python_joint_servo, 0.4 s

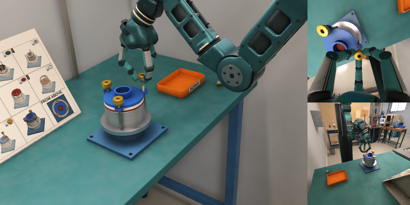R joints 1 25 110 21 -99 157, 524 33 1042, 0 0 -100, -85 -53 0, 21, tips 0 -18 152, 18 10 152, -15 9 151. Torso joints 772. Base. Camera -68 735 1494, 54 -68 -51, -80 -59 -6
arm.servo_j([0.012, 0.433, 1.925, 0.360, -1.734, 2.745])
arm.gripper.move(0.021)
arm.move_thumb(0.000, -0.018, 0.152)
arm.move_index(0.018, 0.010, 0.152)
arm.move_middle(-0.015, 0.009, 0.151)
torso.move(0.772)
base.move(0.000, 0.000, 0.000)

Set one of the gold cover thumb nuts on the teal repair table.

arm.servo_j([0.053, 0.439, 1.902, 0.380, -1.723, 2.718])
arm.gripper.move(0.005)
arm.move_thumb(0.000, 0.000, 0.143)
arm.move_index(-0.004, -0.003, 0.138)
arm.move_middle(0.002, -0.002, 0.140)
